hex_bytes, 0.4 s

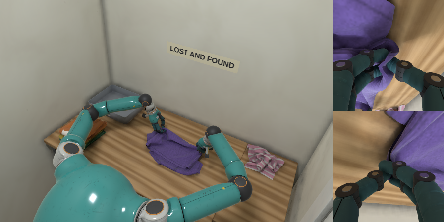R 235 1034 959, -5 91 41, -100 -7 3, 0, tips 0 -4 146, 12 -5 144, -12 6 148. L 17 1037 1114, 43 90 2, 37 -20 91, 0, tips 0 5 142, 12 -8 145, -12 -8 145. Base. Camera 1885, 2 63 78, 100 -4 0

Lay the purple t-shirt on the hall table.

7D57B68937F6824822FF980080080080080080080080080081485D87E7FE819815FFF800800800800800800800800800800800800
